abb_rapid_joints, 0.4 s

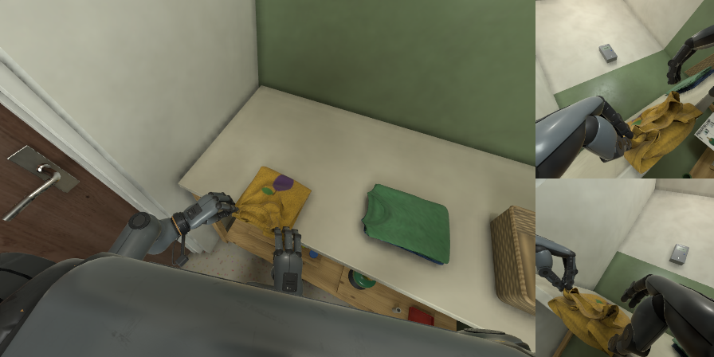R joints 10 36 -100 106 -84 -89 120, 278 15 837, 75 22 -62, 64 -2 77, 60, tips 17 9 124, 27 85 125, 6 85 124, -16 86 121. L joints -42 25 1 126 109 -41 -85, 357 175 824, 48 -53 -70, -57 42 -70, 0, tips 15 -40 123, 24 -53 126, 6 -48 123, -13 -48 121. Torso joints 675. Base. Head 11 57. Camera 119 14 1416, 53 11 -84, 20 -98 0
T_ROB_R: MoveAbsJ [10.1,35.7,-99.9,105.6,-84.1,-89.4,120.1], vmax, fine, tool0;
T_ROB_R: g_MoveTo 59.9;
T_ROB_R: Set_thumb [16.8,8.9,123.7];
T_ROB_R: Set_index [27.1,85.4,124.9];
T_ROB_R: Set_middle [5.6,85.2,124.5];
T_ROB_R: Set_ring [-16.0,85.6,121.1];
T_ROB_L: MoveAbsJ [-41.8,25.3,0.9,126.3,109.5,-40.7,-85.2], vmax, fine, tool0;
T_ROB_L: g_MoveTo 0.0;
T_ROB_L: Set_thumb [15.0,-40.3,122.5];
T_ROB_L: Set_index [24.0,-52.9,125.6];
T_ROB_L: Set_middle [5.6,-47.5,122.9];
T_ROB_L: Set_ring [-12.6,-48.0,121.4];
Set_torso [674.8];
Set_base [0.0,0.0,0.0];
Set_head [11.4,57.4];

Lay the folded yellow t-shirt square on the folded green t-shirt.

T_ROB_R: MoveAbsJ [11.0,33.5,-99.0,99.9,-89.3,-92.3,127.4], vmax, fine, tool0;
T_ROB_R: g_MoveTo 96.0;
T_ROB_R: Set_thumb [16.8,-12.3,121.8];
T_ROB_R: Set_index [29.1,104.9,124.0];
T_ROB_R: Set_middle [5.6,107.0,124.7];
T_ROB_R: Set_ring [-17.7,107.2,121.2];
T_ROB_L: MoveAbsJ [-41.8,25.2,0.9,126.3,109.5,-40.7,-85.3], vmax, fine, tool0;
T_ROB_L: Set_thumb [20.1,-66.4,110.8];
T_ROB_L: Set_index [22.7,-33.8,116.7];
T_ROB_L: Set_middle [5.6,-43.2,120.0];
T_ROB_L: Set_ring [-12.2,-47.9,121.4];
